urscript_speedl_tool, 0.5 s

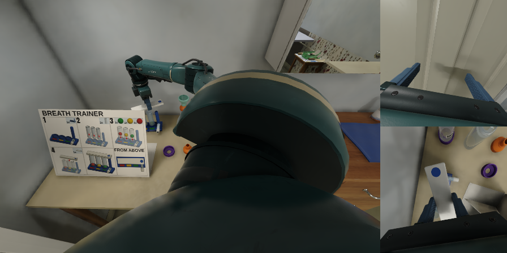R -214 464 602, 4 100 2, 48 0 -88, 39. L -460 25 -377, -98 7 16, 16 0 99, 110. Base. Head -65 46. Camera 634, 0 72 70, 100 0 0

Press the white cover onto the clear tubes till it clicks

speedl(in_tool([-0.043, -0.044, 0.026, -0.04, 0.02, 0.68]), a=5) # right
rq_move(188) # right
speedl(in_tool([0.000, 0.000, 0.000, 0.00, 0.00, 0.00]), a=5) # left
rq_move(0) # left
set_base([0.000, 0.000, 0.000])
set_head([0.00, 0.00])
